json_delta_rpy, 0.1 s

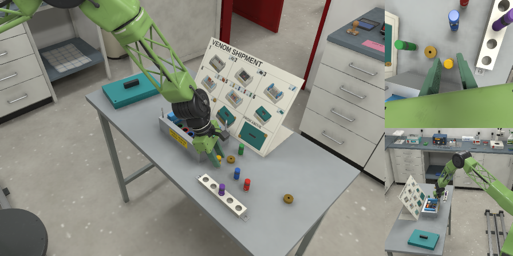R 1013 -290 32, 33 -29 -90, -66 -75 0, 34. Base. Camera 721 -900 818, 22 70 -68, 95 -31 -1

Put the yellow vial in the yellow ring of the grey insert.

{"arm": {"grip": 0.00}}
